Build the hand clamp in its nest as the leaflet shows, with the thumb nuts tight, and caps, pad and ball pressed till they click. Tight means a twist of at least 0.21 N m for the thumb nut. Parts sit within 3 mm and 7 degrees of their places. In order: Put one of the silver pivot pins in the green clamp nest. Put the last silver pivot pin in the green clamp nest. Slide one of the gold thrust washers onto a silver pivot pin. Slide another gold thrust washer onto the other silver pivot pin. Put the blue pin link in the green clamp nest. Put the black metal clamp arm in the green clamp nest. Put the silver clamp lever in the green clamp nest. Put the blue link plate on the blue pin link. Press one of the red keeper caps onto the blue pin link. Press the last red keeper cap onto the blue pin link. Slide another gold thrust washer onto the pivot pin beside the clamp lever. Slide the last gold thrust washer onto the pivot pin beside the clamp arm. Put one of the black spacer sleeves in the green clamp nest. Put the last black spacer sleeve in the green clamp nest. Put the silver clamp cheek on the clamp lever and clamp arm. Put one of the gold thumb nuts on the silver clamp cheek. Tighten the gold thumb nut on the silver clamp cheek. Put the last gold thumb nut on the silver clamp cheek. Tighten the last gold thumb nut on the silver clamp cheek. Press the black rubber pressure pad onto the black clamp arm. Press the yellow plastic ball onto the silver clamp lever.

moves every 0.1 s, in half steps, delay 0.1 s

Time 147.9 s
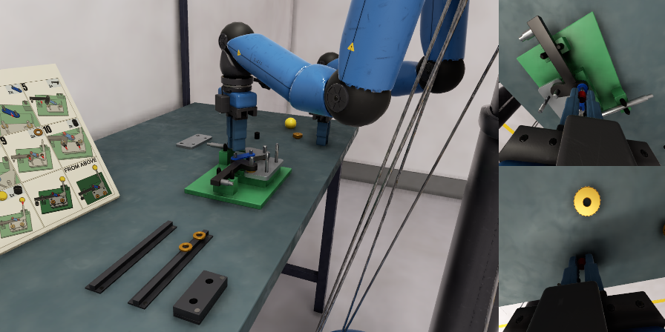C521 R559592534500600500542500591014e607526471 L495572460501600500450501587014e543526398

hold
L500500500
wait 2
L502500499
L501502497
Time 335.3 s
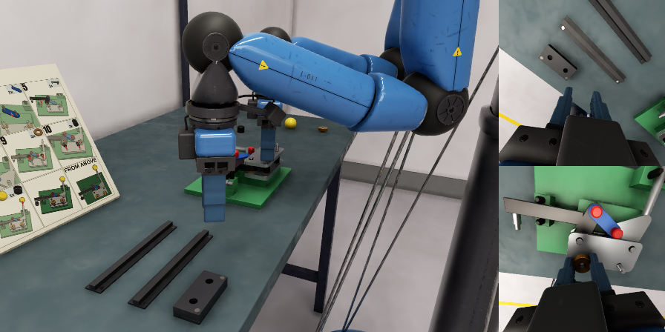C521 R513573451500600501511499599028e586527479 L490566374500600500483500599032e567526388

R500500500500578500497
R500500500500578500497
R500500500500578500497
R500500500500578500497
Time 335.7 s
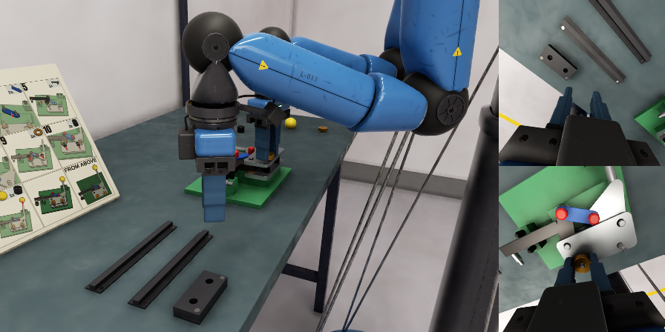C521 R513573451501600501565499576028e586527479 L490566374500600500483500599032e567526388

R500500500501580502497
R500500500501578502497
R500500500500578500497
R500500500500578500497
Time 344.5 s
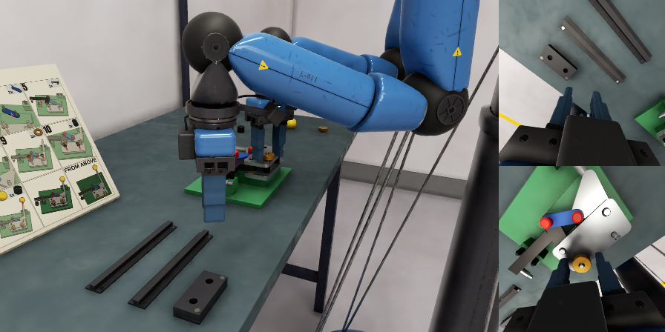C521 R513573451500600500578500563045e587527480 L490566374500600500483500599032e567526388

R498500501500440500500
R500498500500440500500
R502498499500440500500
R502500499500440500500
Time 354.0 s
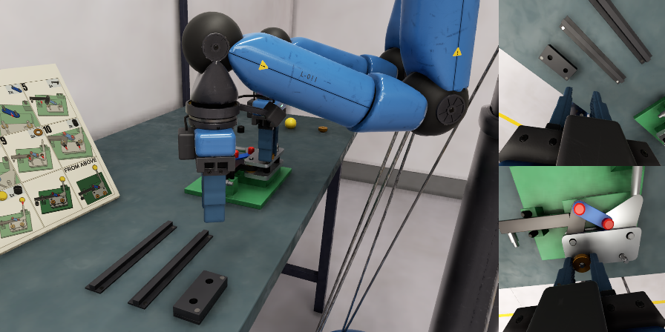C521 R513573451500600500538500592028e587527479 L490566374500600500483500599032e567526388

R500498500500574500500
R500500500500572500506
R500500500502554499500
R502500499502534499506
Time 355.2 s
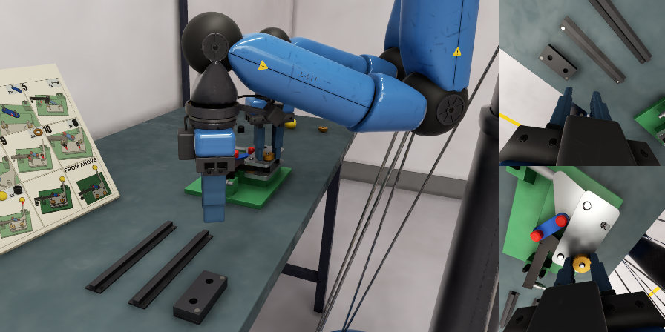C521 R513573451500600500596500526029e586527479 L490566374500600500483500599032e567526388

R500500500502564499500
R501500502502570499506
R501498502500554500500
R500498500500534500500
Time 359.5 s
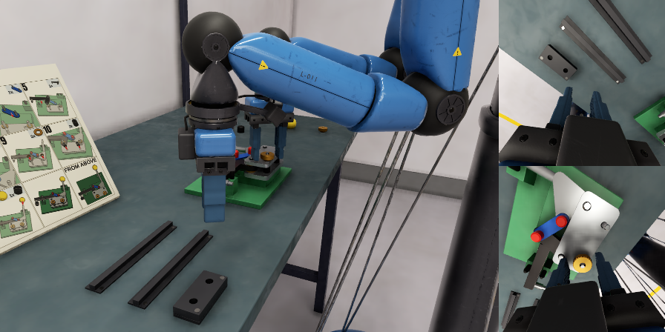C521 R513573451500600500594500533045e586527479 L490566374500600500483500599032e567526388

R500500500500440500500
R500498500500438500500
R500498500500440500500
R503500501500440500500
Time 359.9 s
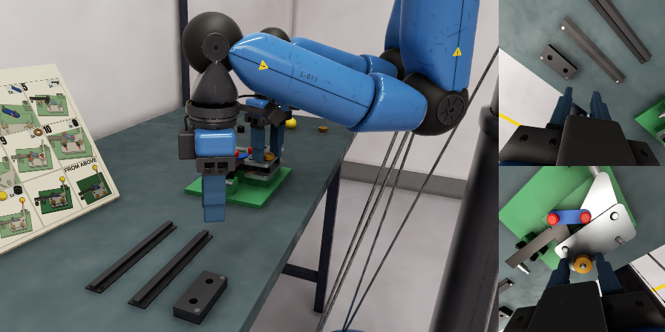C521 R513573451500600500569500572045e586527479 L490566374500600500483500599032e567526388

R503500501500440500500
R500500500500440500500
R500500500500440500500
R500500500500440500500
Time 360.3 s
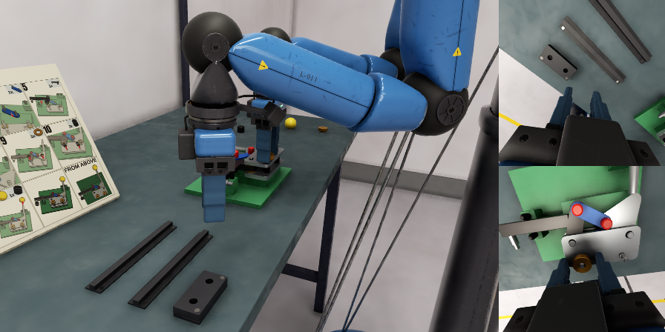C521 R513573451500600500529500596045e587527479 L490566374500600500483500599032e567526388

R500500500500440500500
R499500498500440500500
R500498500500440500500
R500498500499438498500
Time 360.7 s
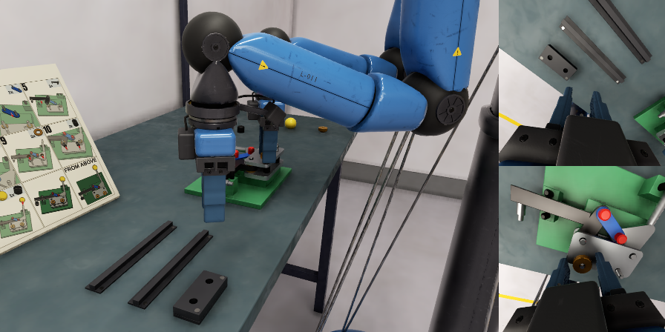C521 R513573451500600500484501599045e587527479 L490566374500600500483500599032e567526388

R500500500499440498500
R500500500500440500500
R501500502500440500500
R501500502500440500500
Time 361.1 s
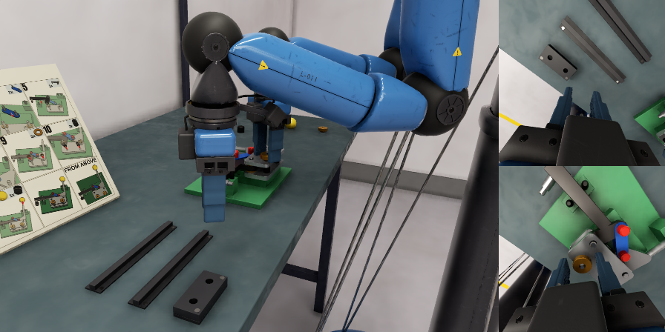C521 R513573451501600499441501581045e586527479 L490566374500600500483500599032e567526388

R500500500500454500500
R502500499500478500500
hold
hold
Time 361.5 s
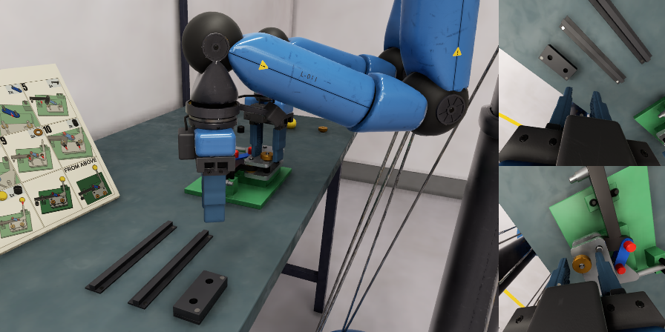C521 R513573451501600500418501557045e586527479 L490566374500600500483500599032e567526388

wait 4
R500500500500500500497
R500500500500500500497
hold
R500498500500500500497
R500498500500500500497
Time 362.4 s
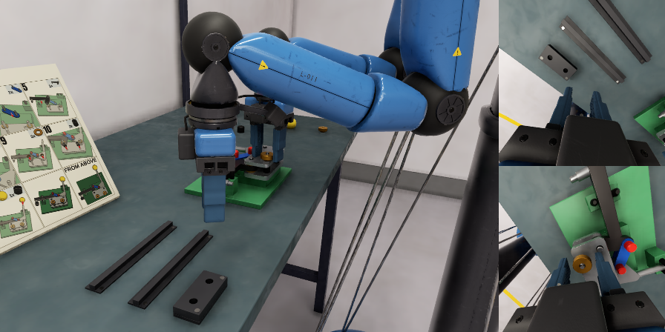C521 R513573451502600500418501557042e586527479 L490566374500600500483500599032e567526388

R500500500500500500497
R500500500500500500497
R500500500500500500497
R500498500500500500497
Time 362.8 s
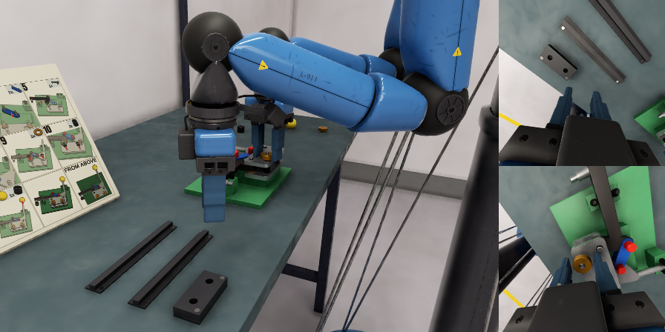C521 R513573451502600500418501557036e586527479 L490566374500600500483500599032e567526388

R500500500500500500497
R500500500498500501497
R500500500500500500497
R500500500500500500497
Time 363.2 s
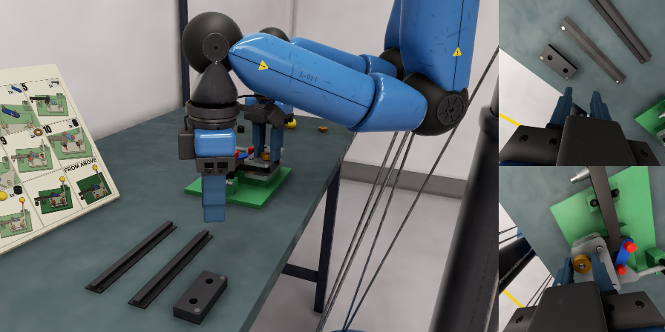C521 R513573451501600499418501557030e586527479 L490566374500600500483500599032e567526388

R500500500500500500497
hold
R500500500500500500497
R500500500500500500497
R500500500500500500497
R500500500500500500497
R500500500500500500497
R500500500500500500497
R500500500500500500497
R500500500500500500497
R500500500500500500497
R500500500500500500497
R500500500500500500497
R500500500500500500497
R500500500500500500497
R500500500500500500497
R500500500500500500497
R500500500500500500497
R500500500500500500497
R500500500500500500497
R500500500500500500497
R500500500500500500497
R500500500500518500497
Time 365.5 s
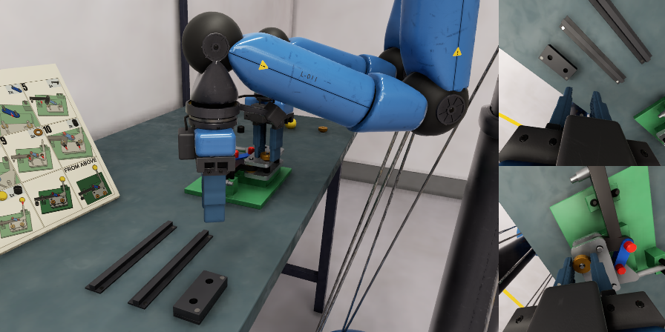C521 R513573451501600500418501557029e586527479 L490566374500600500483500599032e567526388

R500500500500550500497
R500500500500572500500
R500500500500566500500
R502498499500546500500
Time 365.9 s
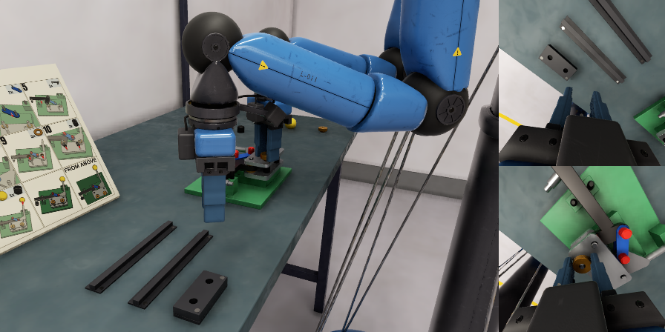C521 R513573451501600499446501584030e586527479 L490566374500600500483500599032e567526388

R503498501500530500500
R502500499500526500497
R500500500499526498497
R500500500499526498497
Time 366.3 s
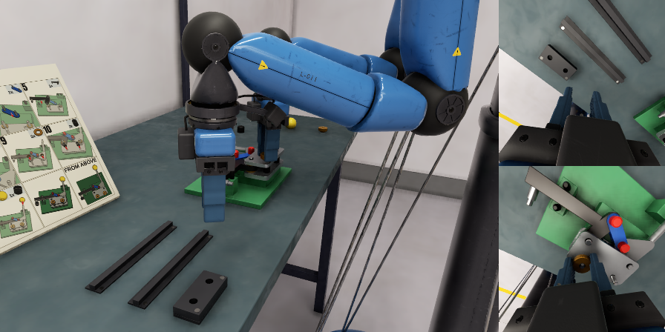C521 R513573451500600500468500595028e587527480 L490566374500600500483500599032e567526388

R500500500500526500500
R500500500500526500500
R500500500500528500500
R500498500500528500500
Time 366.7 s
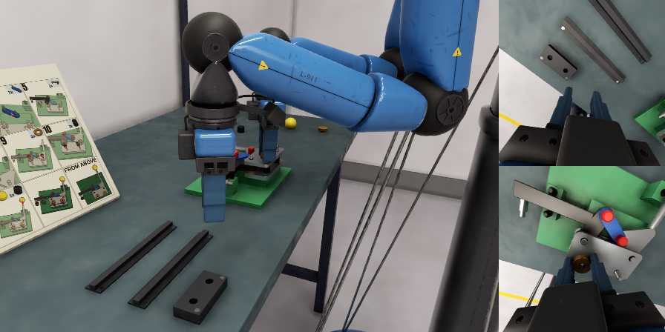C521 R513573451501600499486501599030e587527479 L490566374500600500483500599032e567526388

R500498500500528500506
R500500500500528500500
R500500500500526500500
R502500499500526500500
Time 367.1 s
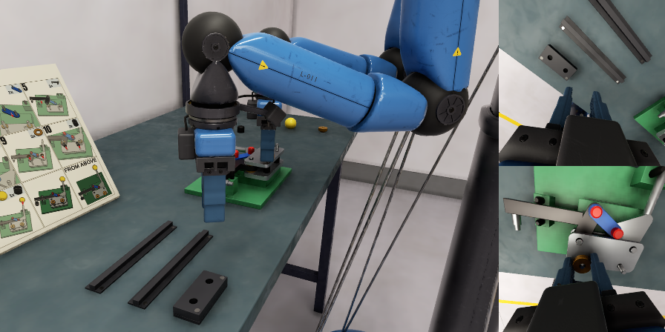C521 R513573451500600499507501600030e587527479 L490566374500600500483500599032e567526388

R502500499500526500500
R500500500500526500500
R500500500500526500500
R500500500500526500500
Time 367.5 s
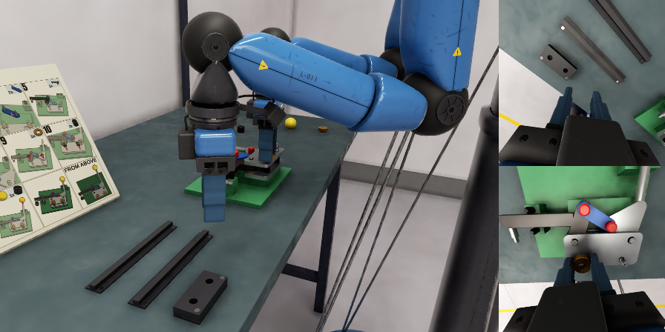C521 R513573451500600500526500596029e587527479 L490566374500600500483500599032e567526388

R500500500500538500500
R500498500500558500506
R500498500500572500500
R502500499500578500500
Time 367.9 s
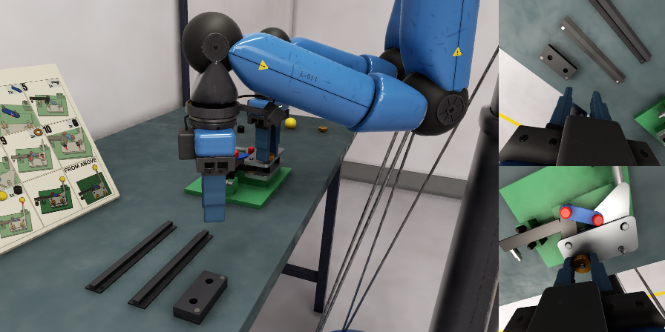C521 R513573451500600500559500581030e587527479 L490566374500600500483500599032e567526388

R502500499500580500506
R500500500500580500500
R500500500500568500500
R500500500500546500506
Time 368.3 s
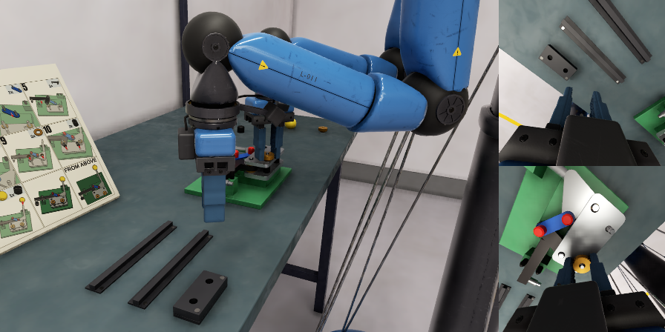C521 R513573451500600500594500535028e587527479 L490566374500600500483500599032e567526388

R500500500500532500500
R500500500500528500506
R500500500500526500500
R500498500500526500500
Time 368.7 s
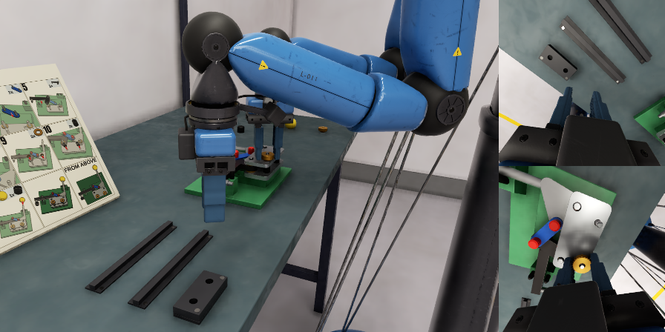C521 R513573451500600500599500511030e587527479 L490566374500600500483500599032e567526388

R500498500500528500506
R500500500500528500500
R500500500501526502500
R500500500500490500500
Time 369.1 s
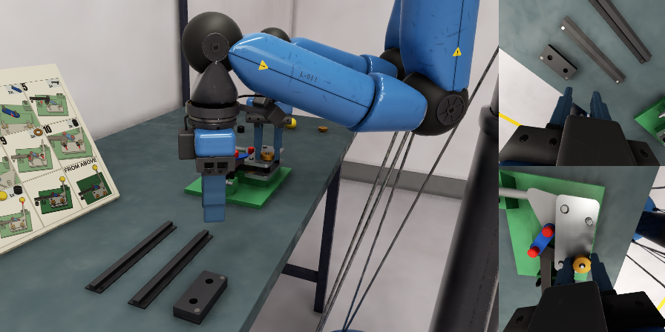C521 R513573451500600500600500491030e587527479 L490566374500600500483500599032e567526388

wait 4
R500500500500500500516
hold
hold
hold
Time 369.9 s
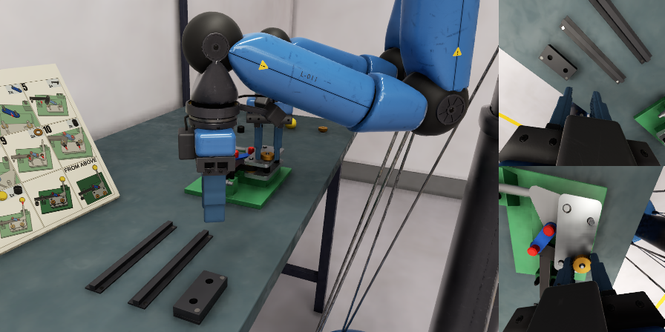C521 R513573451500600500600500497030e587527479 L490566374500600500483500599032e567526388

hold
hold
hold
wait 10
R500500500500486500500
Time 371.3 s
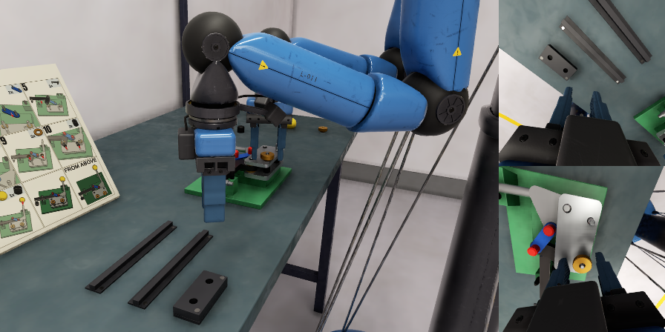C521 R513573451500600500600500497046e587527479 L490566374500600500483500599032e567526388

R500500500500462500500
R500500500500444500500
R500500500500440500500
R500500500500440500500
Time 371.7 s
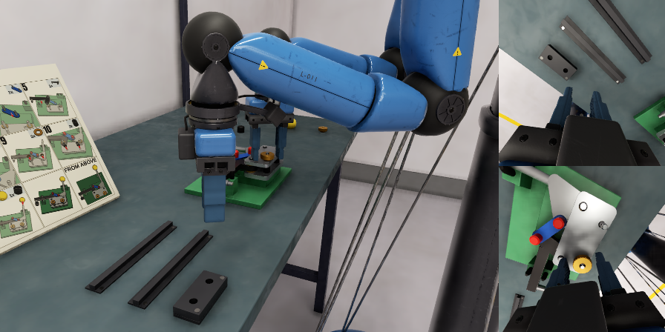C521 R513573451500600500596500528046e587527479 L490566374500600500483500599032e567526388

R502500499500440500500
R502498499499454498500
R500498500499478498500
hold
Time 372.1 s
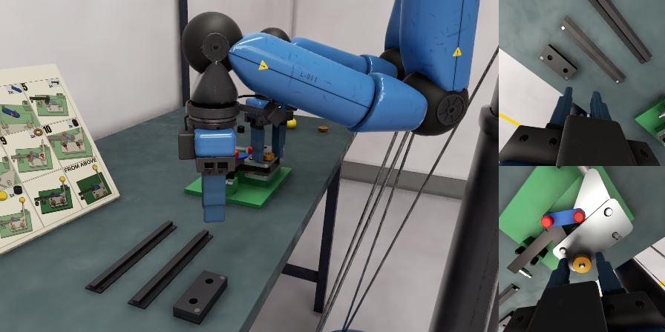C521 R513573451501600500580500560046e587527479 L490566374500600500483500599032e567526388

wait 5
R500500500500500500492
hold
hold
hold
R500500500500500500492
